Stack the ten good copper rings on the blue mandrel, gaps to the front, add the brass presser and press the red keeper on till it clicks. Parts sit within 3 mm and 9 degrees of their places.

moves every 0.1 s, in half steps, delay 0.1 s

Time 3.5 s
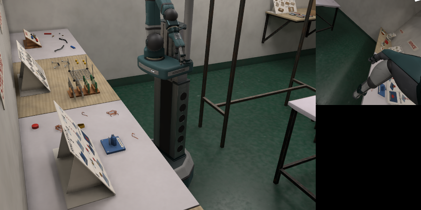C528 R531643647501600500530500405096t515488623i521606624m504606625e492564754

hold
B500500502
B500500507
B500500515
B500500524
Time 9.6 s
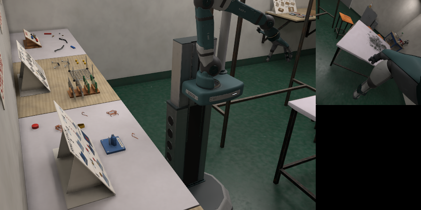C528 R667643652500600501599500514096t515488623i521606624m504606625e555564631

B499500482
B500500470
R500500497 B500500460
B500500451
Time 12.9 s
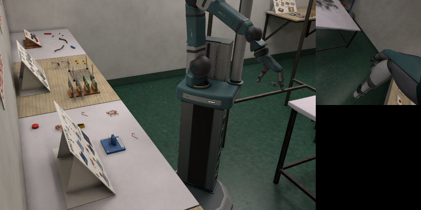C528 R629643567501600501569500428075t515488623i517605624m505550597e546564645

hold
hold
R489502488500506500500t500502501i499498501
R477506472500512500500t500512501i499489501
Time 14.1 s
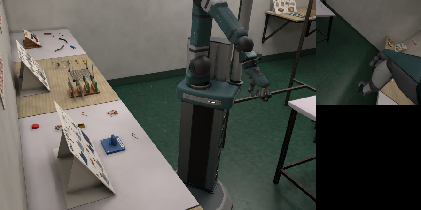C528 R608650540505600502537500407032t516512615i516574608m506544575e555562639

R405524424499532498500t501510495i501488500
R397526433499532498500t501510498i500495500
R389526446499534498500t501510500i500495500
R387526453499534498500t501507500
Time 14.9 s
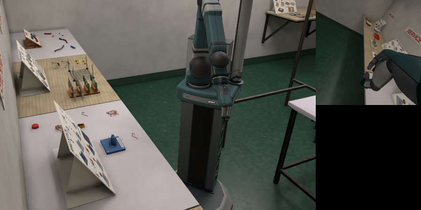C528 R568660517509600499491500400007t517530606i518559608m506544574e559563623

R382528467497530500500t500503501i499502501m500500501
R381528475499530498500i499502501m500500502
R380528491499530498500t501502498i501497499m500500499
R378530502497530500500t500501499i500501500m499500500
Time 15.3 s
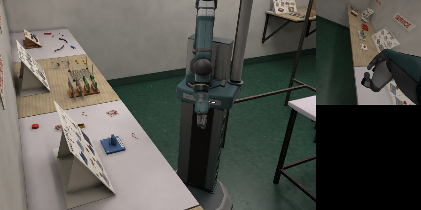C528 R546666510511599497471500404004t517533607i518559607m506544574e556564614

R378530512497530500500t500501500m500500501
R379530516497530500500m500500501
R380530518499528498500
R379530519499528498500
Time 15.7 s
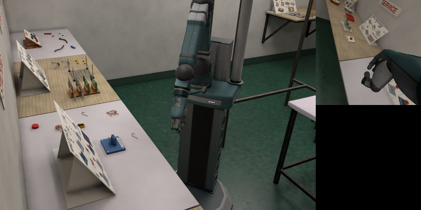C528 R523672512511599493451499413003t518534606i518560607m506544574e551566609

R379530519499528498500
R380530521497528500500
R382530527497528500500
R387530536497528500500
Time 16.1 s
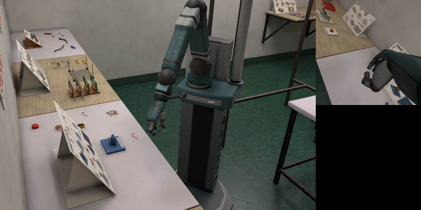C528 R500678515511599490435499424003t518534606i518560607m506544574e543569604

R391530548497526500500
R396532558499526498500
R401532568497528500500
R403534571497528500500
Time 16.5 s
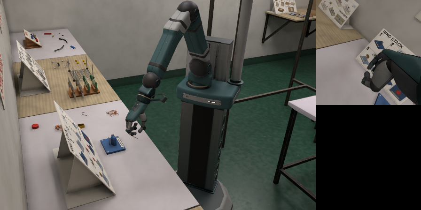C528 R479685525510599486422500438003t518534606i518560607m506544574e534572602

R404534572497526500500
R412530569500524500500
R441520547500516500500
hold
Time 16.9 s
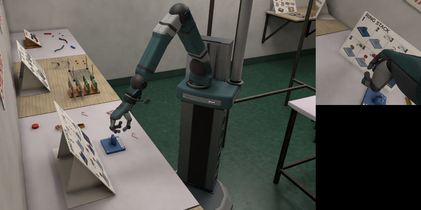C528 R461691538508598484412500453003t518534606i518560607m506544574e526575602

hold
hold
hold
hold
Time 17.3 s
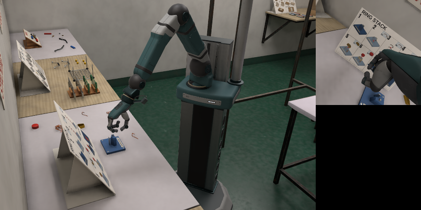C528 R460692539508598483411499454003t518534606i518560607m506544574e524575603

R498500501
hold
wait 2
R465512527499510498500
R428524554497522500500
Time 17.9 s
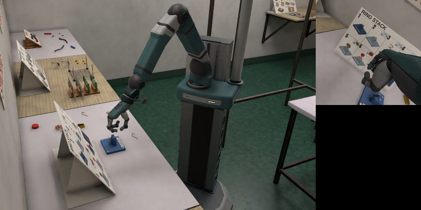C528 R459692539508598483411499454003t518534606i518560607m506544574e524575603

R410532570497526500500
R414534575497526500500
R424534582497526500500
R433534593497526500500
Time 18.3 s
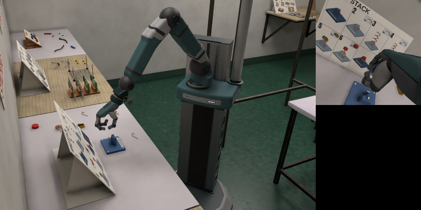C528 R442698553505598480404499471003t518534606i518560607m506544574e515579605

R442534602497526500500
R448534604498526501500
R452534606498526501500
R454536608500526500500
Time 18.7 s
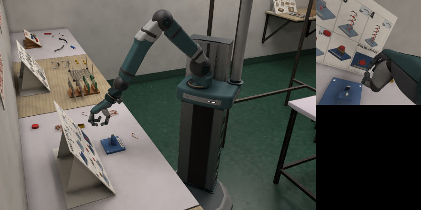C528 R431705573502597477401499490003t518534606i518560607m506544574e507583610

R454534608499526498500
R455534607498526501500
R455534607498526501500
R454534605498524501500
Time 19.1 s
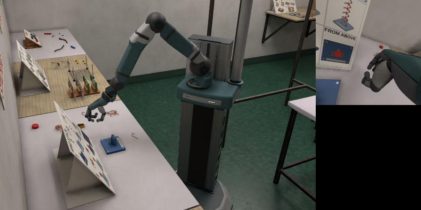C528 R422713594498597476400500508003t518534606i518560607m506544574e499588618

R442532596498522501500
R427530583500518500500
R409524552500512500500
R393516521
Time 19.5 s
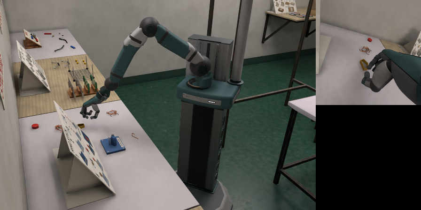C528 R408719611495597475403500522003t518534606i518560607m506544574e491595625

R386512498
R384508490
R386508486
R389508486
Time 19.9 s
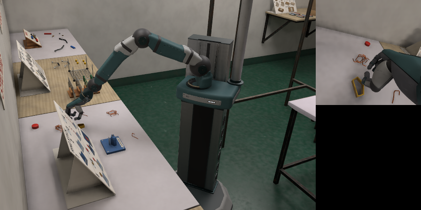C528 R385722611495597475403501524003t518534606i518560607m506544574e482609626

R402512486
R419514489
R447522490
R471526492
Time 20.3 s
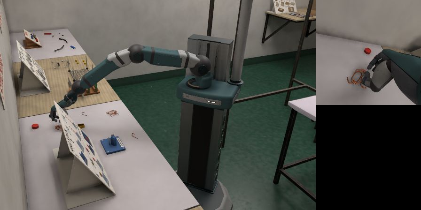C528 R366724609495597475403501524003t518534606i518560607m506544574e475629625

R488518494
hold
hold
hold
hold
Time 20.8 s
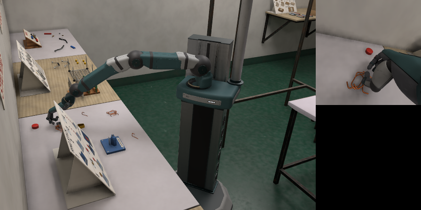C528 R364727608494597475403500523003t518534606i518560607m506544574e474637625

R500500500
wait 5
R502500499
hold
hold
R500500500500500500500
hold
R500502500
R500510500
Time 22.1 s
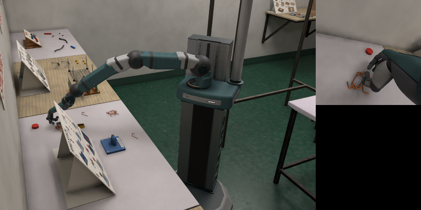C528 R364728608494597475403500523003t518534606i518560607m506544574e474637625

R498518501
R498516501
R498510501
hold
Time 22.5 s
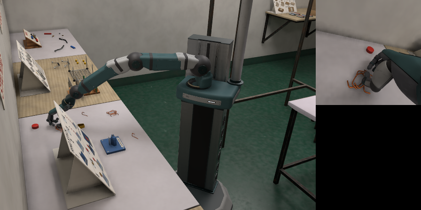C528 R364730608494597475403500523003t518534606i518560607m506544574e474640625

hold
hold
Rt500505500i500496500
hold
Ri501495500
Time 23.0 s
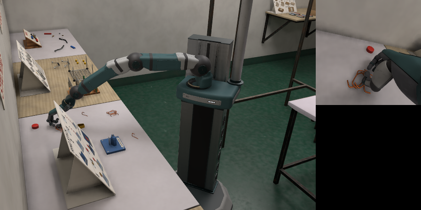C528 R364731608494597475403500523000t518536606i518558608m506544574e474640625

Ri501495500
Ri501495500
Rt500496500i499500500
Rt500502498i500496498m500500499
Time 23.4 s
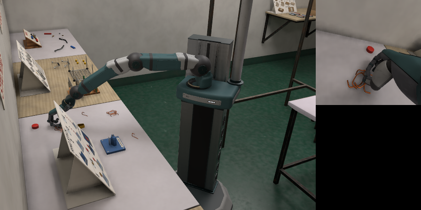C528 R364731608494597475403500523000t518539606i519553608m506544574e474640625

Rt501509495i502491495m500500497
Rt502515492i503486492
Rt502514492i503487491m500500497
Rt502514492m500500497
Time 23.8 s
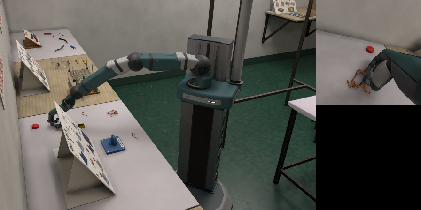C528 R364731608494597475403500523000t518539606i519552608m506544572e474640625

Ri503487490m500500497
Rm500500497
R500496500t502513492i503487491m500500497
R500490500t501512493i502488492m500500497
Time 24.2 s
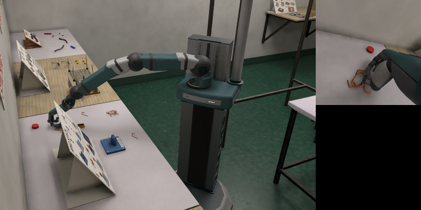C528 R364731608494597475403500523000t518539606i519552608m506544568e474640625

R500480500i502489492m500500497
R503472500t501511493m500500497
R514466502t501511494i502489493m500501498
R536462505m500501498
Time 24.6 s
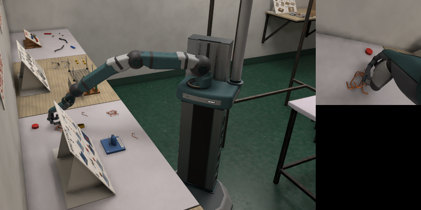C528 R364726608494597475403500523000t518539606i520552608m506544564e474637625

R566466511i502490493m500501499
R592476513
R609484515499502498500
R615490516
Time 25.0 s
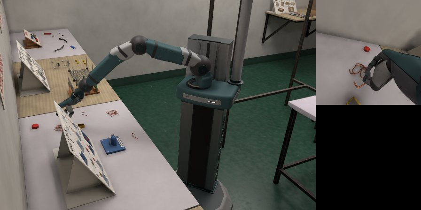C528 R379720610493597475403499524000t518539606i519552608m506545563e478618626

R615490513505496496500
R613492507511486492500
R594494494522470486500
R564500482532452479500
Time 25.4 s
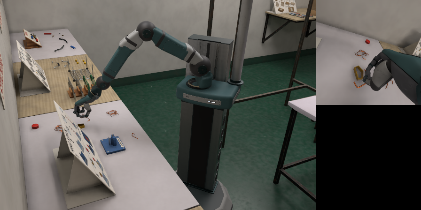C528 R402718613497598480402501518000t518539606i519552608m506545563e487601627

R538502474538440474500
R525504471538436474500
R524504469535434476500
R527506469532432476500
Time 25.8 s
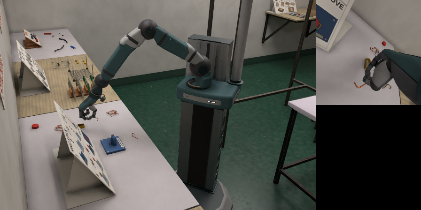C528 R411719609516598508404517479000t518539606i519552608m506545563e490598624

R528506471529432475500
R530506470525432476500
R532506473523430478500
R533504475520428477500
